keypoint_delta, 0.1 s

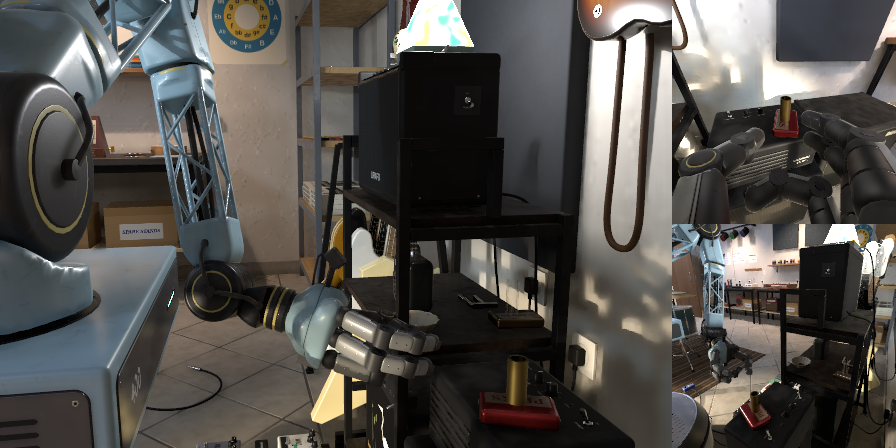R 104 290 707, 95 26 -17, -18 0 -98, 51, tips 0 -38 176, 30 30 178, 0 36 178, -30 -25 119. Camera 382, 0 17 99, 100 1 0

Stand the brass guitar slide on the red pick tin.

R495500501502500504500500495t500500500i500500500m500500500r500500500
